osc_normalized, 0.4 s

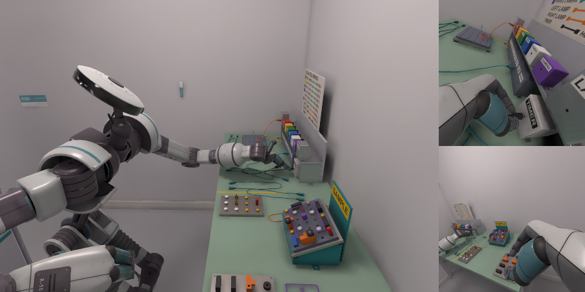R 398 -534 407, -6 70 -71, 97 21 13, 13, tips 22 34 153, 23 81 155, 8 54 93. L 828 539 50, 80 -4 -59, 13 -96 24, 4, tips 23 -41 153, 25 -75 155, 9 -55 81. Base. Camera 653 -847 786, -15 91 -40, 99 14 -4

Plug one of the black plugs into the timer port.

[0.000, 0.000, 0.000, 0.000, 0.000, 0.000, 0.78, 0.000, 0.000, 0.000, 0.000, 0.000, 0.000, 0.000, 0.000, 0.000, -0.031, -0.002, -0.009, 0.000, 0.000, 0.000, 1.00, -0.003, 0.008, 0.001, -0.006, -0.010, 0.001, 0.003, 0.004, 0.006, 0.000, 0.000, 0.000]
